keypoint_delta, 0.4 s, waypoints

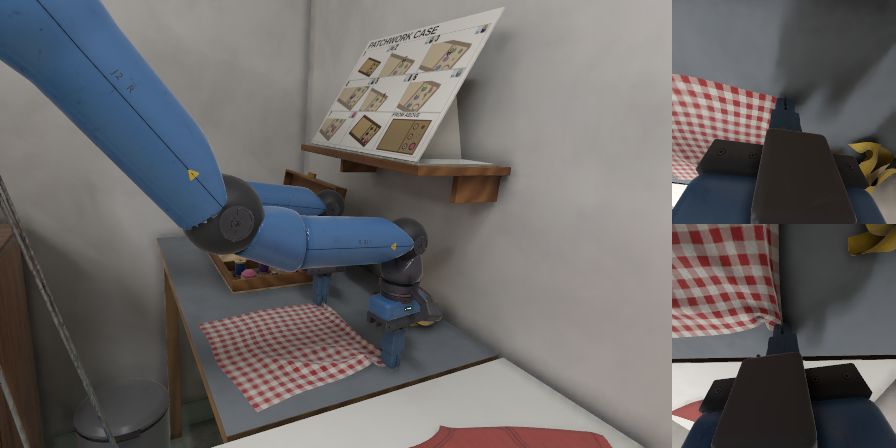R 125 407 660, -1 100 -1, 80 2 60, 2. L -13 407 893, -3 100 -1, 88 3 47, 2. Base. Camera 420, 2 24 97, 100 -6 0

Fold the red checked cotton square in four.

R478458486519500514512497509 L473456483517498511525502516 B500500500
